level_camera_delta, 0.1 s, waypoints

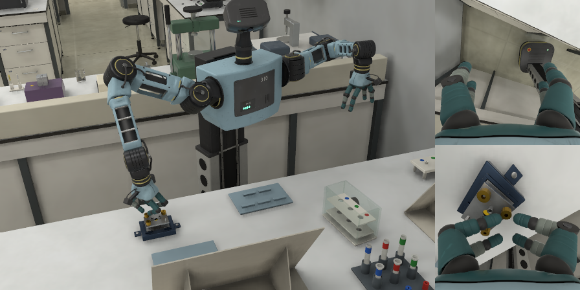R -261 934 1260, 7 99 12, -86 0 51, 15, tips 19 -15 109, 19 16 109, -19 15 109, -19 -15 109. L 535 777 1733, 0 100 0, -81 0 -59, 112, tips 19 66 131, 19 -66 131, -19 -66 131, -19 66 131. Base. Camera 988, -2 48 88, 100 4 0

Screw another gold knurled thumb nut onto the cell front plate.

R483500502500400500501t500500501i500501501m500499500r500501500 L500500500 B500500500
